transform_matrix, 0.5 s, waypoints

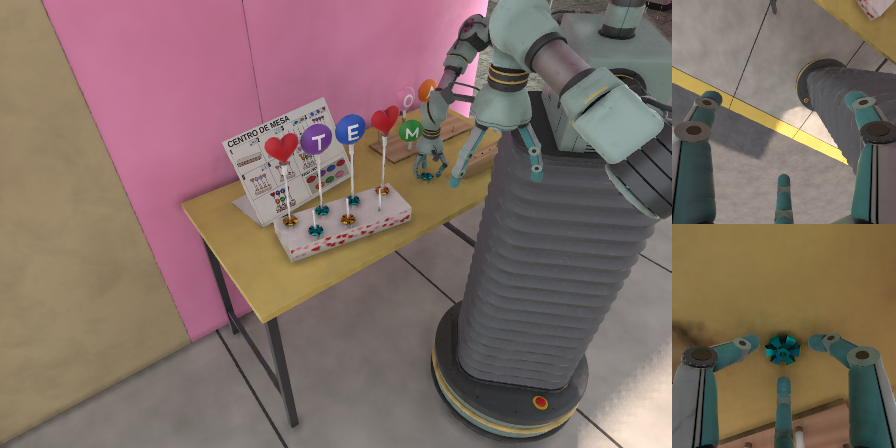R 368 -336 30, 0 0 -100, 97 -25 0, 63, tips 0 -39 146, 34 20 146, -35 20 147. L 277 340 524, 0 1 -100, 26 -97 0, 142, tips 0 82 146, 71 -41 147, -71 -41 147. Base. Camera 398 1048 988, 17 -73 -66, -98 -19 -4
right matrix: 0.251 0.968 -0.001 0.368 0.968 -0.251 0.001 -0.336 0.000 -0.001 -1.000 0.030; gripper: 0.063; thumb: 0.000 -0.039 0.146; index: 0.034 0.020 0.146; middle: -0.035 0.020 0.147
left matrix: 0.966 0.259 0.003 0.277 0.259 -0.966 0.006 0.340 0.004 -0.005 -1.000 0.524; gripper: 0.142; thumb: 0.000 0.082 0.146; index: 0.071 -0.041 0.147; middle: -0.071 -0.041 0.147
base: 0.000 0.000 0.000

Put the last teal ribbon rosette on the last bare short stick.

right matrix: 0.246 0.969 -0.002 0.367 0.969 -0.246 0.000 -0.337 0.000 -0.002 -1.000 0.014; gripper: 0.058; thumb: 0.000 -0.035 0.146; index: 0.031 0.018 0.146; middle: -0.031 0.018 0.146
left matrix: 0.966 0.259 0.003 0.277 0.259 -0.966 0.005 0.340 0.004 -0.004 -1.000 0.524; thumb: 0.000 0.082 0.147
base: 0.000 0.000 -0.001
